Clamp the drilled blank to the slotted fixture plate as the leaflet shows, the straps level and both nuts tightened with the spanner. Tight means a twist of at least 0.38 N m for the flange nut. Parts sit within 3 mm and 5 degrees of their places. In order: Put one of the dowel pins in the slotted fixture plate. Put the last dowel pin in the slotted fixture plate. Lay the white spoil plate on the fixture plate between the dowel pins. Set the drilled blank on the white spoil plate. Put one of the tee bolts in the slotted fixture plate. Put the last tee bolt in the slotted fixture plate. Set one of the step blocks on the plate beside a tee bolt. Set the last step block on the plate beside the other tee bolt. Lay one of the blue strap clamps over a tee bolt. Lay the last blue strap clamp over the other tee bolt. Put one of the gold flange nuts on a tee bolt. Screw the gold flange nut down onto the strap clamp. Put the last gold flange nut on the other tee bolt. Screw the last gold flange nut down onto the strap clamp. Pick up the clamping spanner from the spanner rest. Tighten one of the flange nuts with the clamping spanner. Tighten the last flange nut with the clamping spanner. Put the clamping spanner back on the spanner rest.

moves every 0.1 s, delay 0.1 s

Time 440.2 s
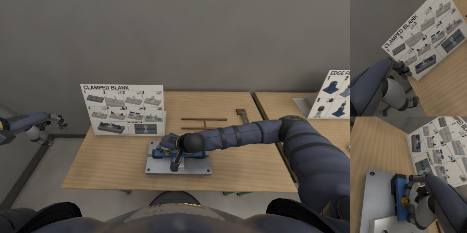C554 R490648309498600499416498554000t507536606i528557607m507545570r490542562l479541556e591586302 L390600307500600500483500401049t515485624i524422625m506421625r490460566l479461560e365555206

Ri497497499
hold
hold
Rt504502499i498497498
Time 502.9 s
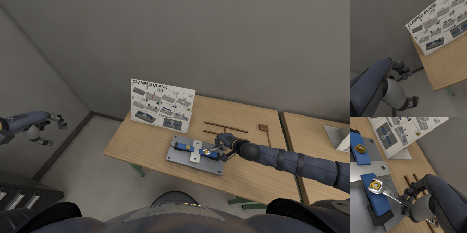C554 R561666323502600508470493595013t515531625i524559626m506558626r490543556l478542551e627582256 L390600307500600500483500401049t515485624i524422625m506421625r490460566l479461560e365554206

R503500487501516499500
R502500487500516499500e497507497
R502500487500516500500t502517495i498492497
R501500487500516500500
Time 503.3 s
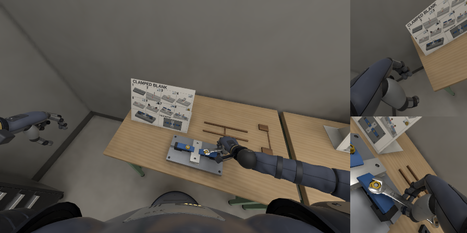C554 R562666319504600508490492599013t515531624i524559626m506558626r490543556l478542551e627585254 L390600307500600500483500401049t515485624i524422625m506421625r490460566l479461560e365554206

R500500486500515500500
R500501486500515500500
R499501486500516500500
R498500486499516499500
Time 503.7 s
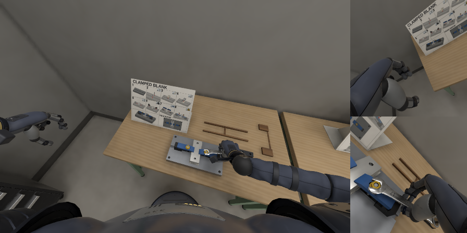C554 R562666314505600508513492599013t515531624i524559626m506558626r490543556l478542551e625589252 L390600307500600500483500401049t515485624i524422625m506421625r490460566l479461560e365554206

R497500487499516499500
R496500487500516499500
R495500486500515500500
R495500487500515500500
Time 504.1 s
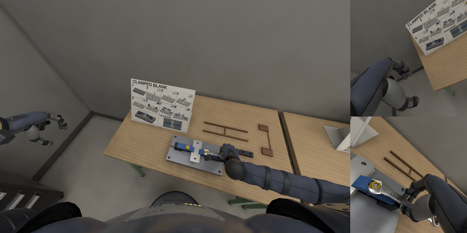C554 R561666308508600506538491592013t515531624i524559626m506559626r490543556l478542551e619598250 L390600307500600500483500401049t515485624i524422625m506421625r490460566l479461560e365554206

R495501489499512500500e489514501
R496501491499509499500e491510502
R497500494
hold
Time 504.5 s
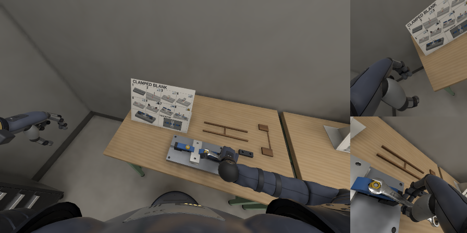C554 R560666306509599505550491586013t515531624i524559626m506559626r490543556l478542551e616602250 L390600307500600500483500401049t515485624i524422625m506421625r490460566l479461560e365554206

hold
hold
R498500495500503500500
R496500493500506500500
R495500491499509500500
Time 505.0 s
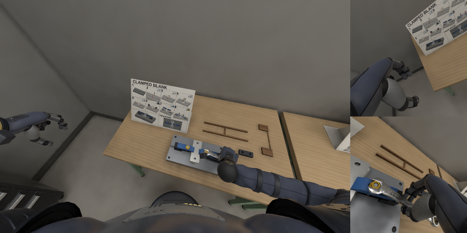C554 R560666305509599505553491584013t515531624i524559626m506559626r490543556l478542551e614604250 L390600307500600500483500401049t515485624i524422625m506421625r490460566l479461560e365554206

R493500490499512500500t502515495i498490496m500487493
R492501489500514500500
R491501489500514500500
R490500490499513500500
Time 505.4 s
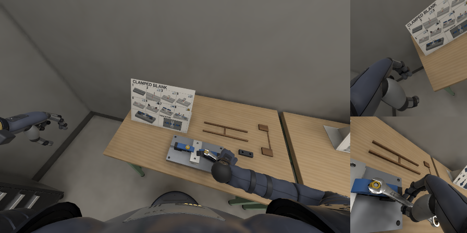C554 R558666303510599504565491575013t515531624i524559625m507559626r490543556l478542551e610608249 L390600307500600500483500401049t515485624i524422625m506421625r490460566l479461560e365554206

R490500490499513499500
R491500492500511499500
R492500494500508500500e489508502
R494500495
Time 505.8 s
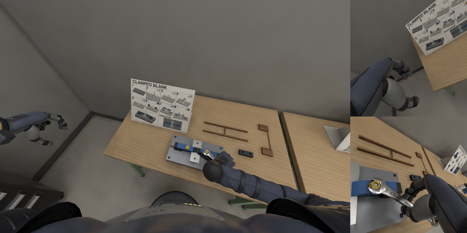C554 R555666300511599502579490560013t516532624i524559625m507559626r490543556l478542551e602615249 L390600307500600500483500401049t515485624i524422625m506421625r490460566l479461560e365554206

R496500497499501500500
hold
hold
R499500499498497502500
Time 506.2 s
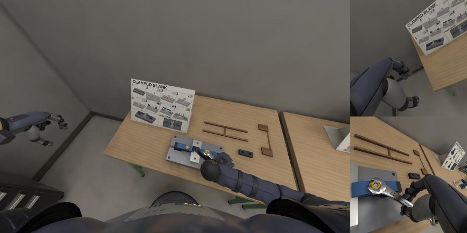C554 R554666299511599502580490558013t515532624i524559625m507559626r490543556l478542551e601616249 L390600307500600500483500401049t515485624i524422625m506421625r490460566l479461560e365554206

R501500500498495503500
R502499501498495503500
R502499502498495502500t502516495i499492497m498487494
R502500502
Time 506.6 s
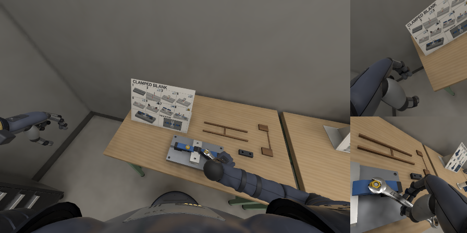C554 R555666300508600500578494563013t516531624i524559625m507558625r490543556l478542551e604614249 L390600307500600500483500401049t515485624i524422625m506421625r490460566l479461560e365554206

hold
hold
hold
R503499498
R505499497i498493498m499490495
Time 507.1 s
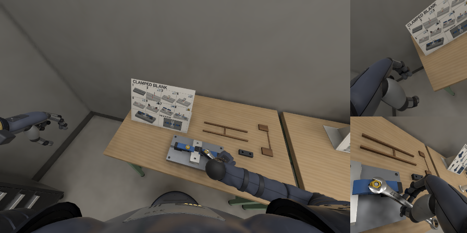C554 R556667300507600499576495565013t516530624i524558625m506557625r490543556l478542551e606612249 L390600307500600500483500401049t515485624i524422625m506421625r490460566l479461560e365554206

R506499496
R507499495
R508499494
R509498494
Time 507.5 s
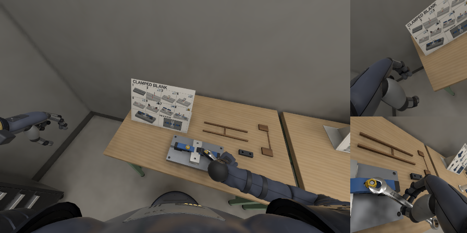C554 R558666299507600499576495565013t516530624i523558625m505557625r490543556l478542551e608611248 L390600307500600500483500401049t515485624i524422625m506421625r490460566l479461560e365554206

R509496494
R508495494
R505496496t500517495
hold
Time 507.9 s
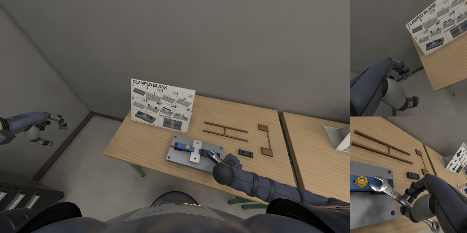C554 R562665296507600500576495565013t517530624i523559625m505556625r490543556l478542551e611608245 L390600307500600500483500401049t515485624i524422625m506421625r490460566l479461560e365554206

hold
hold
R500491500500499500500t499518495
R500482501500498500500
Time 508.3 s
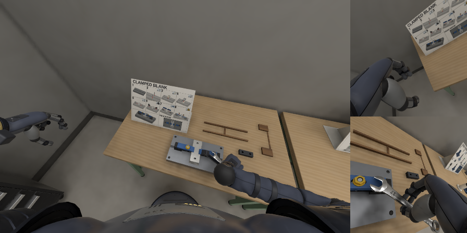C554 R562665296507600499576495565013t516530625i523559625m505556625r490543556l478542551e612608245 L390600307500600500483500401049t515485624i524422625m506421625r490460566l479461560e365554206

R498476505500494500500
R495475509500488501500e509489511
R493482512499483501500e511486512
R491491514499479501500e511485510
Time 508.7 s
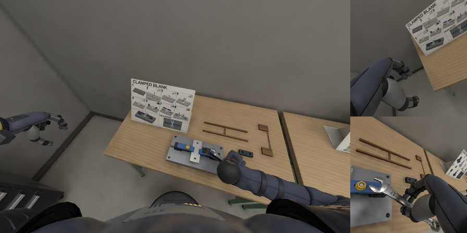C554 R561656298507600500569495572013t516530625i523559625m505556625r490543556l478542551e614604248 L390600307500600500483500401049t515485624i524422625m506421625r490460566l479461560e365554206

R490496516500477501500e511485508
R489498518500476501500e510485508
R488499520500476501500e508486510
R487499522500476501500
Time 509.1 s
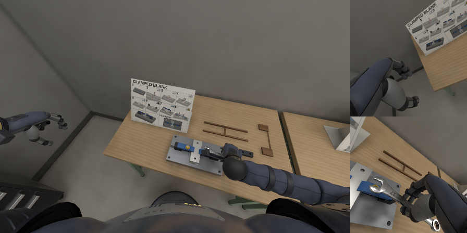C554 R556653306506600501538497592013t515530625i523558625m505556625r490543556l478542551e620597253 L390600307500600500483500401049t515485624i524422625m506421625r490460566l479461560e365554206

R486499523500476501500
R486500524500476501500
R485500523499476501500t499518494m501491496
R486499523499476501500
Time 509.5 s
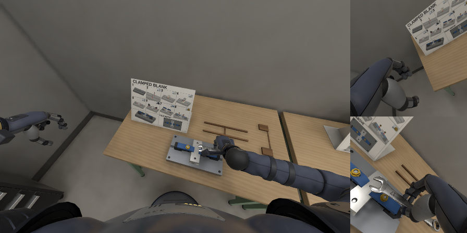C554 R550653316504600503503497600013t515530625i523558625m505556625r490543556l478542551e621593258 L390600307500600500483500401049t515485624i524422625m506421625r490460566l479461560e365554206

R486499523500476502500
R486500523500476501500
R486500523499476501500
R486500523499476501500e497489522
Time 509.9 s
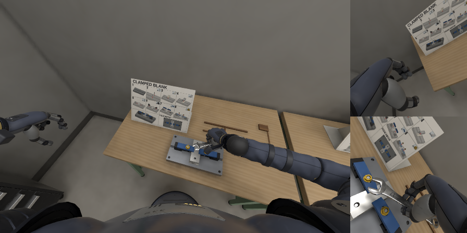C554 R544653325503600503468498595013t515530625i523558625m507557625r490543556l478542551e621589265 L390600307500600500483500401049t515485624i524422625m506421625r490460566l479461560e365554206

R486500523499476501500
R487501522500476501500
R487503521500477501500
R487506521499478501500
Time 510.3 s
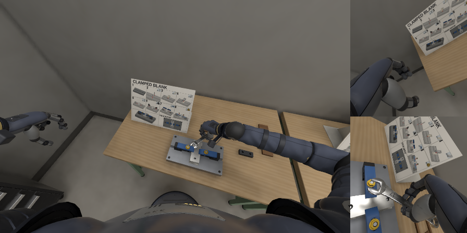C554 R539654334501600502440499580013t514530625i523558625m507557625r490543556l478542551e619586272 L390600307500600500483500401049t515485624i524422625m506421625r490460566l479461560e365554206

R485512524499480501500
R485518526500483500500
R487518521500487500500
R491514514500490500500
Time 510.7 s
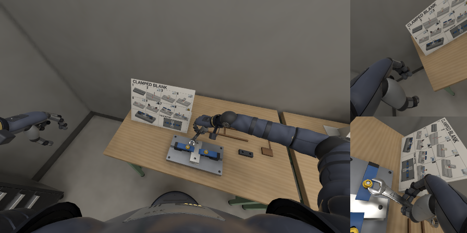C554 R533659344500600501419500559013t514530625i523558625m507557625r490543556l478542551e612585284 L390600307500600500483500401049t515485624i524422625m506421625r490460566l479461560e365554206

R496507506t501518495i500494498m498489495
R499501501501498500500
hold
hold
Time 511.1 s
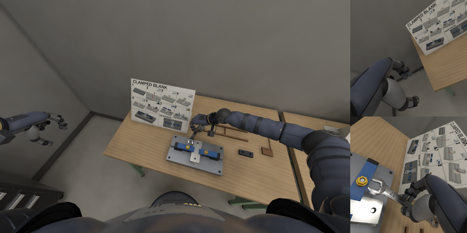C554 R530663348500600501414499551013t514530625i524558625m506557625r490543556l478542551e608586288 L390600307500600500483500401049t515485624i524422625m506421625r490460566l479461560e365554206

hold
R500500500
R499503499501502500500
R497507499504503501500
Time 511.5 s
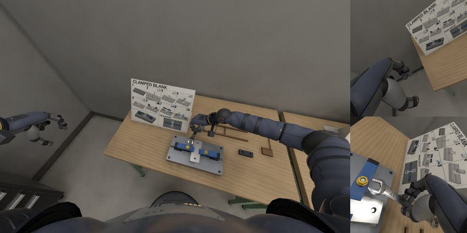C554 R530663348500600502414499551013t514530625i524558625m505557625r490543556l478542551e608586288 L390600307500600500483500401049t515485624i524422625m506421625r490460566l479461560e365554206

R495507497505503501500
R495505495503502501500
R496503493t502518494m500490495
R498501493
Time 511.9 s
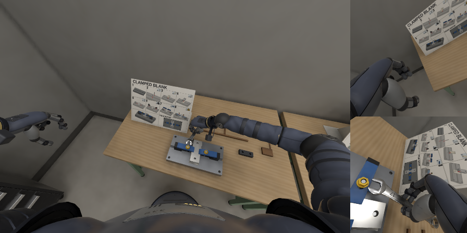C554 R528666347499600507416496554013t514530625i524558625m505557625r490543556l478542551e608590286 L390600307500600500483500401049t515485624i524422625m506421625r490460566l479461560e365554206

R498500492
R497500492
R498500492
R498500492
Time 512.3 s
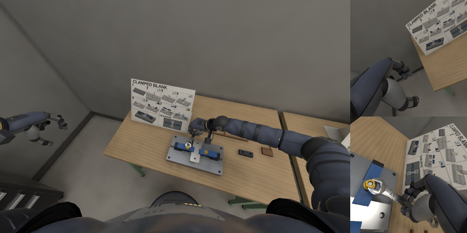C554 R527666344499600507416496554013t515530625i524558625m506557625r490543556l478542551e608591284 L390600307500600500483500401049t515485624i524422625m506421625r490460566l479461560e365554206

R498500494
R499499497
hold
hold
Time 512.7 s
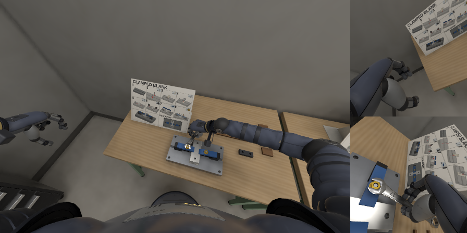C554 R527666341499600506416496554013t515530625i524558625m506557625r490543556l478542551e609591283 L390600307500600500483500401049t515485624i524422625m506421625r490460566l479461560e365554206

R500500500
R501500499500501500500
R503500498501504500500
R505499496501508501500
R508500494500512501500
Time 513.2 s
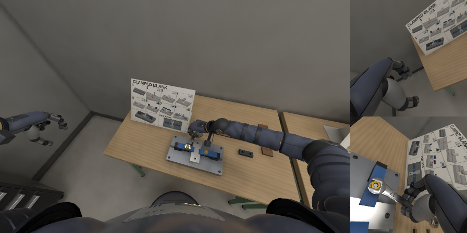C554 R527666341499600507417495556013t515530625i524558625m506557625r490543556l478542551e609592282 L390600307500600500483500401049t515485624i524422625m506421625r490460566l479461560e365554206

R509500492500515500500
R509500491500516500500e504510482
R508499491500516500500
R508500490500516500500t503517495
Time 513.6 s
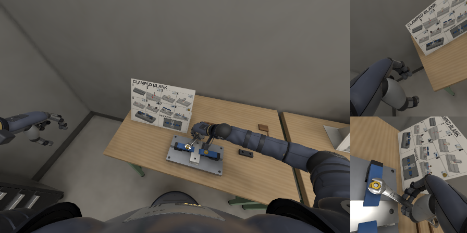C554 R531666338500600507431494572013t515530624i524558625m506558626r490543556l478542551e611596275 L390600307500600500483500401049t515485624i524422625m506421625r490460566l479461560e365554206

R508500489500516500500
R507500489500516499500
R506500489501516499500
R505500489501516500500
